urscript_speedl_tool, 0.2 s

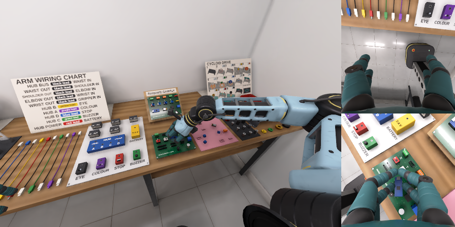R 4 416 348, -53 83 16, 30 0 96, 0, tips 19 -7 130, 19 7 130, -19 16 131, -19 -14 131. L -435 311 50, 0 100 0, 94 0 35, 112, tips 19 66 131, 19 -66 131, -19 -66 131, -19 66 131. Base. Camera 1302, 0 63 77, 100 0 0

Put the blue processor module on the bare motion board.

speedl(in_tool([0.086, -0.071, 0.077, 0.73, 0.35, -0.91]), a=5) # right
rq_move(255) # right
set_thumb([0.000, 0.000, 0.000]) # right
set_index([0.000, 0.000, 0.000]) # right
set_middle([0.000, 0.000, 0.000]) # right
set_ring([0.000, 0.000, 0.000]) # right
speedl(in_tool([0.000, 0.000, 0.000, 0.00, 0.00, 0.00]), a=5) # left
rq_move(0) # left
set_thumb([0.000, 0.000, 0.000]) # left
set_index([0.000, 0.000, 0.000]) # left
set_middle([0.000, 0.000, 0.000]) # left
set_ring([0.000, 0.000, 0.000]) # left
set_base([0.000, 0.000, 0.00])
